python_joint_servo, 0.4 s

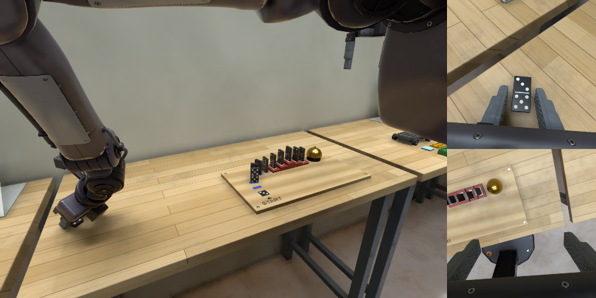R joints 133 34 -117 100 -83 33 149, 481 -174 337, 0 0 -100, 0 -100 0, 110. L joints 32 91 -81 93 -11 -38 -43, 391 657 17, 40 58 -71, 83 -56 0, 35. Torso joints 758. Base. Camera -148 397 379, 91 -19 -38, -22 -98 -2
right.servo_j([2.315, 0.597, -2.050, 1.742, -1.454, 0.584, 2.602])
right.gripper.move(0.110)
left.servo_j([0.561, 1.588, -1.419, 1.619, -0.199, -0.655, -0.757])
left.gripper.move(0.035)
torso.move(0.758)
base.move(0.000, 0.000, 0.000)

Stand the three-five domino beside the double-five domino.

left.servo_j([0.563, 1.590, -1.417, 1.619, -0.206, -0.652, -0.756])
left.gripper.move(0.029)
base.move(0.000, 0.000, -0.001)
